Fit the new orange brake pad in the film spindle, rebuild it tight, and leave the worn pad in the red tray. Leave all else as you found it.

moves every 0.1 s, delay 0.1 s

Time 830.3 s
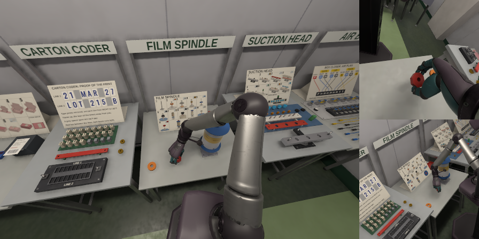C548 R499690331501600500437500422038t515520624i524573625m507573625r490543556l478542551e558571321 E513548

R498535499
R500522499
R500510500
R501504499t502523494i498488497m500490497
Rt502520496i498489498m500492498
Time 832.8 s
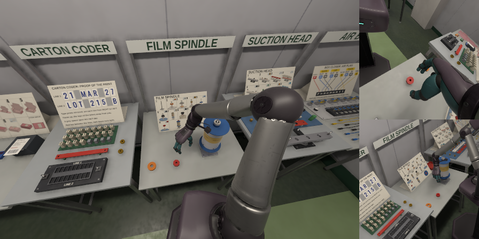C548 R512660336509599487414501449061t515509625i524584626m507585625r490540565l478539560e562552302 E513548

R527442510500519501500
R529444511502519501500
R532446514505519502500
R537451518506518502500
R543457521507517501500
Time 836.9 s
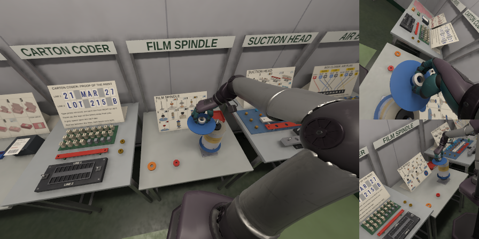C548 R527624351500600500400500510031t515522624i525569626m507569625r490542557l478541551e560537272 E513548

R464548489501502500500
R470553491
R474555494500502501500t503527492m499486495r500501499e503511530
R475556497500502501500e504515537
R475556501501502500500
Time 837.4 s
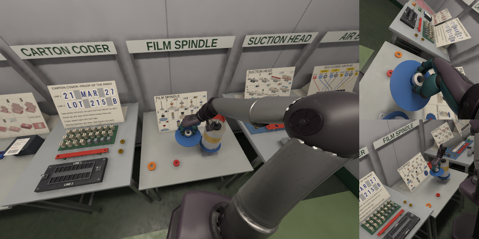C548 R514646348500600500401500512031t515523624i524569626m506569625r490542556l478541551e561540279 E513548

R474555504501502500500
R471553507
R466549511
R461544515
R457539518
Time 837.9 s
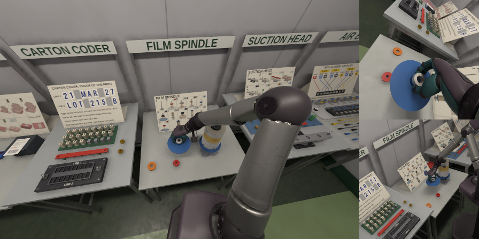C548 R500670351500600499401500514031t516522624i524569626m506568625r490543556l478541551e561551300 E513548

R454536520
R454535521t502528491
R458538520
R465543517501499500500e473541532
R475547513e479543529
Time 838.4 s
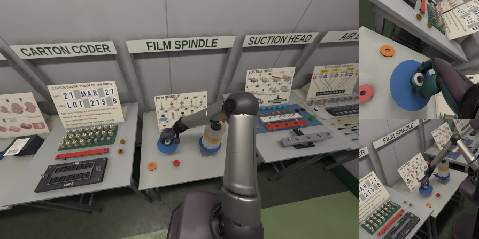C548 R481688360500600499401500514031t516522624i524569626m506568625r490543556l478541551e551567319 E513548

R486545507e489540524
R495538503e498534519
R499526500e502524513
R501515499e502514507
R500506499
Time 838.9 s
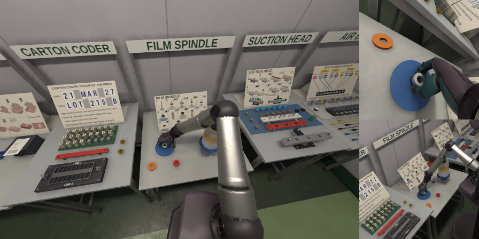C548 R475706363501600500401501513031t516522624i524569626m506568625r490543556l478541551e545584329 E513548

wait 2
R501501499t501519495i498490497m500491496
Rt500505499i500498499m500498499
R501500499t500499500i500502500m500502500
R502498499t500497500i500504500m500504500
R501491499t500494500i500507500m500507500r500500501l500500501
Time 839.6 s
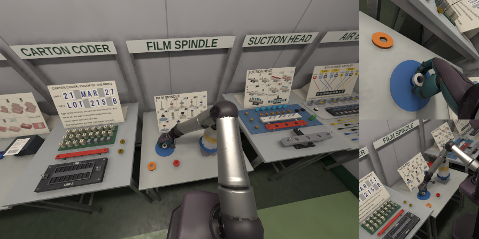C548 R475706363500600500401500513033t516521624i524569625m506569625r490543556l478541551e546585330 E513548

R501480499t500486500i500517500m500516500r500500503
R502465499t500489500i499513500m500513500r500499503l501498505
R504454500499501501500t500494500i499507500m500508500r500498507l500499503
R510446502496504501500m500501500r500499504l501497504
R517443504492507501500t500501500r500501504l501498503
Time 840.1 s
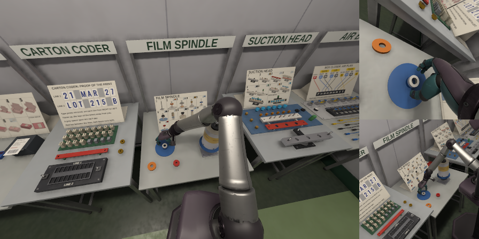C548 R476696363500600500401500514062t515508624i524585625m506585625r490541560l478540555e546576325 E513548

R525443506489510502500r500500502l501499503e503463472
R531445508487512503500r500500502
R535447510486514504500
R538449511485514505500r500499501l500501501
R540452511485514505500r500499501
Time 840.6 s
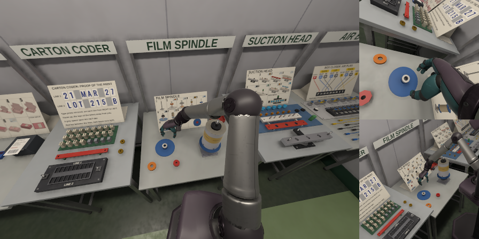C548 R486671366495599485404500529060t515509624i524585625m506584625r490541565l479539558e549561313 E513548

R542454510485515506500
R543456510485515507500r500500501
R544458510485515508500
R546460510486514509500
R547461510486514509500
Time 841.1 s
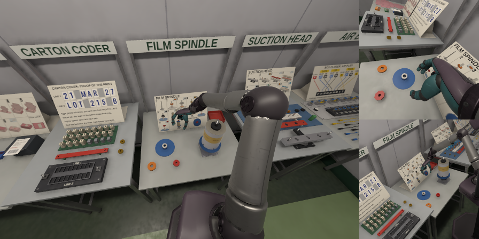C548 R504650371479592466414500550060t515509624i524585625m506584625r490540566l479539559e557555306 E513548

R549462510487514510500
R550462510487515511500
R553465510488514511500
R555468509488514512500e522506498
R557472508489513512500e523509500
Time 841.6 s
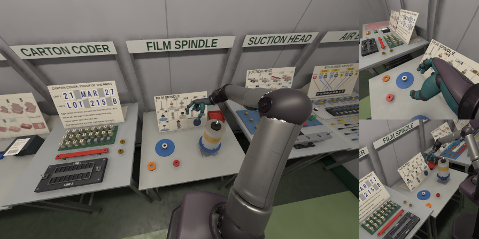C548 R525633375457578455428499569060t515509624i524585625m506584625r490540566l479539559e567554303 E513548

R559477506489513513500e526511501
R562485503490513514500
R563495500490513515500
R562508496490514515500
R559518491491514515500
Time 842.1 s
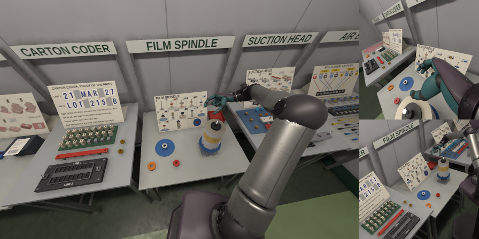C548 R551623378433559456444498583060t515509624i524585625m506584625r490540566l479539559e579559302 E513548

R555529486492513515500
R550537483492513515500
R543544480493512514500
R535547477493512514500
R522545476495511512500e526526497
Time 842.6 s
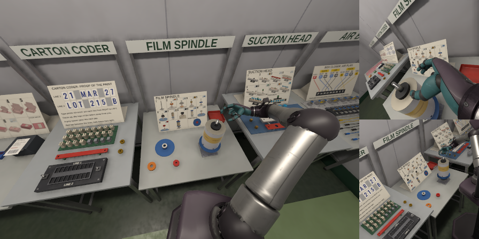C548 R574636373413536466463499593060t515509624i524585625m506584625r490540566l479539559e596571301 E513548

R509539477496509510500e519520498
R496526482498505506500
R488513487499502503500
R488504493
hold
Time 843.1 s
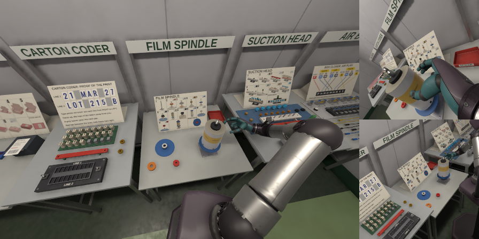C548 R578650364406521475474500597060t515509624i524585625m506584625r490540566l479539559e604578300 E513548

R498500499500500500500
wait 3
R499499499
R498499499
hold
hold
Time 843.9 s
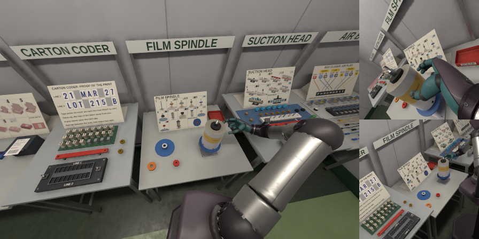C548 R576651364406521475474500597060t515509624i524585625m506584625r490540566l479539559e603577300 E513548

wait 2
Rt500495500i500507499m500503500r500500501
Rt498480499i500523495m500516498r499501515l501499507
Rt499466492i498532490m499532492r497523541l499505529
Rt500464485i498536483m498539485r497566545l494539545
Rt499474484i498524486m498527487r498586522l489578523
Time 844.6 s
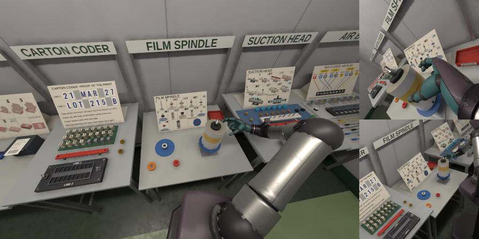C548 R576651364406521475474500597096t514490623i523605621m506600623r489542584l481538569e603577300 E513548

Rt500486488i499513491r500561501l491576499
Rt501495494m500507496r501526492l496547481
Rm500504497r500511493l501514488
R498500499t501501500i500500501m500502499r500507496l502506493
R492499497
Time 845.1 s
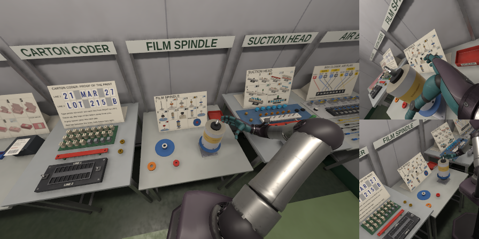C548 R576651364406521475474500597096t515464606i521629607m504630609r487625608l468621588e603577300 E513548

R483499495
R475498493i500499500
R469499491
R467499490
R467499491
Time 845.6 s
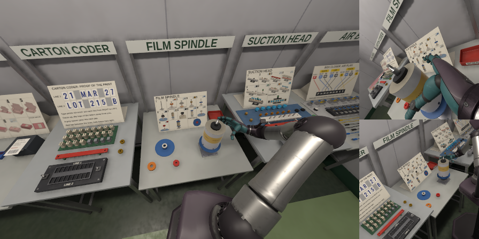C548 R568650362406521475474500597096t515465607i521628608m504630609r487630605l470624584e601574299 E513548

R472499492
R478499493
R487499496
hold
R499499499
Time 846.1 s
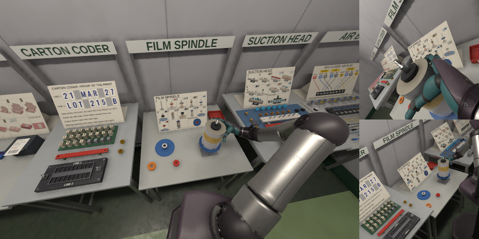C548 R557650359406521475474500597096t515465607i521628608m504630609r487630605l470624584e598570299 E513548

hold
hold
Rt500506507i500489510m500488510r500489509l502491510
Rt500511509i500489509
Rt500510508i500487509m500487509r500488509l502491510
Rt500508505i500487508m500487508r500488508l501489509
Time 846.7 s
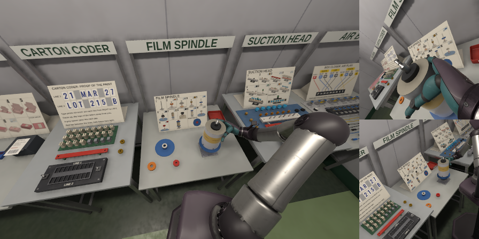C548 R557650359406521475474500597096t515472614i521620616m504619618r487620613l471617593e598570299 E513548

Rt500497498i500499500m500487506r500489507l500489508
Rt500503500i499495501m500498499r500496503l500497503
Rt501515506i499490502m500499497r500498501
Rt501526510i499484505m500493499r500499500
Rt501523508r500497501
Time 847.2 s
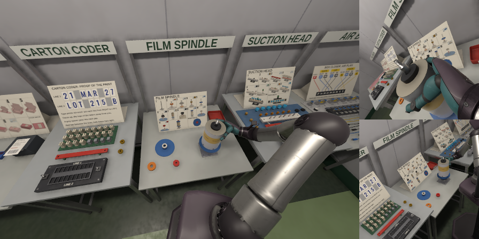C548 R557650359405521475474500597096t516481618i521613619m504614620r487613619l472609599e598570298 E513548

Rt501521506i500480507m500487504r500492502l500496503
Rt502522505i500479507m500486505l500495503
R498500497499500500500t502524505i500477508m500484505l500495504
Ri499477507
Rm499486503r500495502
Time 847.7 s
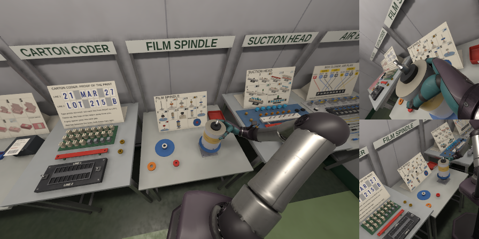C548 R557650359405521476475499597096t515484620i521612621m505611623r487610619l472605602e598570298 E513548

Rl500498501
hold
Rr501494502
R497499496
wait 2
R497498497
R497496497t501524504m500486502r501493502
R498494498
R498491498
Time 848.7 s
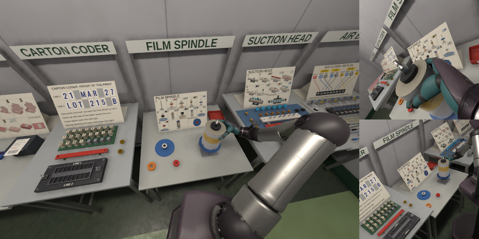C548 R557650359405521476475499597096t515484621i520612621m504611623r487610620l471603603e598570298 E513548

R498488498
R499485499
R499482499t503528504i501478506m501487502r501495501
R499480499500500501500e491489497
R500473499
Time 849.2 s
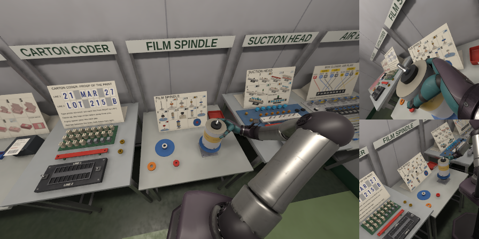C548 R558646359405521475475500597096t514484621i519612621m503612623r486610620l471604603e597568297 E513548

R499469500
R499465500500499501500
R499462499
R500454499500500502500
R500448499500500502500
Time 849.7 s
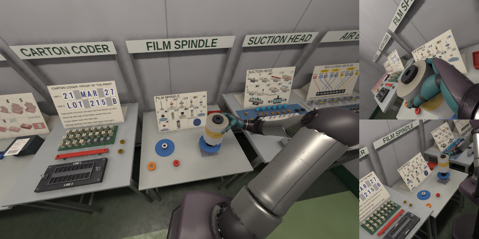C548 R557633359405519475474501597096t513485621i519613620m502612623r486611619l471604602e593561293 E513548

R500442499500500502500
R500440499500500502500
R500438499500500503500t502526504m502486502l501497502
R500438499499500503500
R501439499499500503500
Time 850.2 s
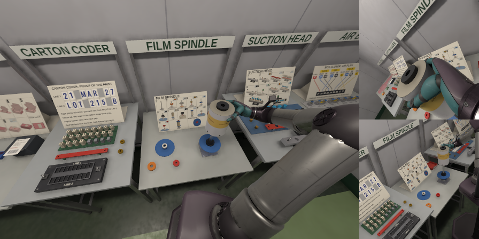C548 R557608360405516475475500597096t513485621i519613621m502612623r486611619l471605602e585550283 E513548

R501441499
R500447499500500502500
R499454500500500502500
R495465501
R490474504
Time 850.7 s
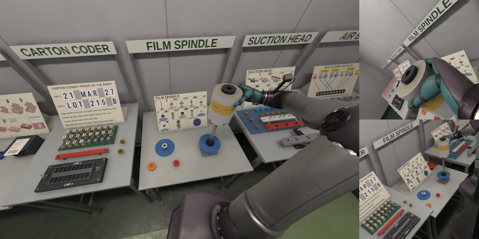C548 R557585360404514475474500597096t512485621i519612621m502612623r486611619l471605602e578544276 E513548

R481485509
R474495514500499500500
R466508518t505526504i500478506m503486502
R462519521500499501500
R461531522
